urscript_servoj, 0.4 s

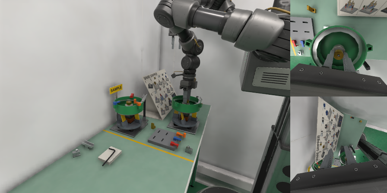R joints 138 16 -123 90 -73 46 37, 531 -181 442, 0 0 -100, -87 -50 0, 36. L joints 110 -1 -120 123 -54 2 -158, 370 47 158, 0 0 -100, -13 -99 0, 29. Torso joints 829. Base. Camera 179 844 442, 47 -82 -32, -86 -51 1
servoj([2.4096, 0.2743, -2.1516, 1.5723, -1.2828, 0.7985, 0.6505]) # right
rq_move(172) # right
servoj([1.9237, -0.0157, -2.0999, 2.1544, -0.9421, 0.0277, -2.7634]) # left
rq_move(189) # left
set_torso([0.829])
set_base([0.000, 0.000, 0.0000])

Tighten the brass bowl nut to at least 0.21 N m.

servoj([2.4091, 0.2748, -2.1525, 1.5711, -1.2826, 0.7989, 0.6488]) # right
servoj([1.9244, -0.0183, -2.1010, 2.1502, -0.9402, 0.0297, -2.8427]) # left
rq_move(252) # left
